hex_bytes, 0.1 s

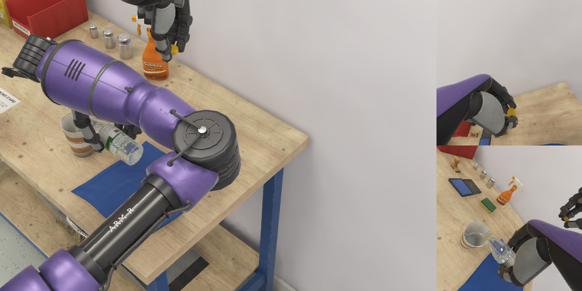R -300 1093 1138, 12 98 -19, 58 9 81, 51, tips 29 43 217, 36 122 219, 7 120 220, -22 117 213, -48 117 191. L -131 894 1249, 0 100 0, -36 0 -93, 19, tips 26 -59 217, 41 -105 219, 11 -103 219, -17 -75 98, -38 -73 89. Camera 2129, -1 71 71, 100 1 0

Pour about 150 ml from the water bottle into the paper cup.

7F78067FA7F67EE803C86800800800800800800800800800800800800800800800800800800800800800FA1800800800800800800800800800800800800800800800
